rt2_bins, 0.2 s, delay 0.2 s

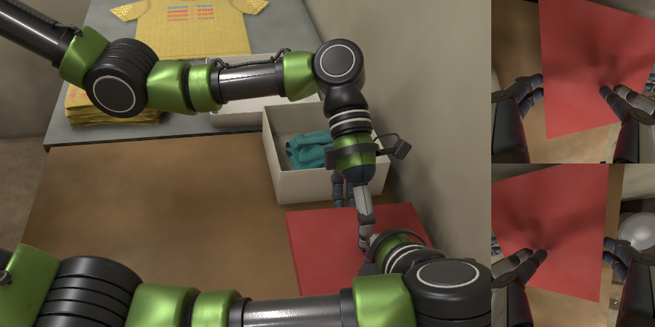R 742 -214 83, 9 29 -95, 1 -96 -29, 83, tips 0 -49 146, 12 51 147, -12 51 147. L 744 -86 83, 8 -29 -95, -4 -96 29, 83, tips 0 49 146, 12 -51 146, -12 -51 146. Base. Camera 527 -525 636, 8 73 -68, 99 -11 -1

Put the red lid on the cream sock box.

0 128 159 134 127 128 129 118 128 128 128 128 127 128 128 127 128 128 159 134 128 128 128 117 128 128 128 128 129 129 128 129 128 128 128 128
